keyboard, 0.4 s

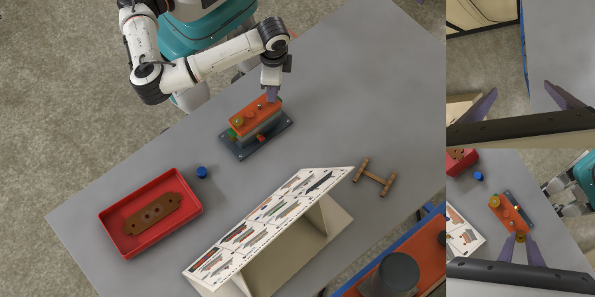R 43 1498 885, 0 100 0, 12 0 99, 27. L 511 1503 1215, 0 100 0, -76 0 -65, 128. Base. Camera 2562, -5 90 43, 100 6 0

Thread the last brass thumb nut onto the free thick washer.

R> f2 x26
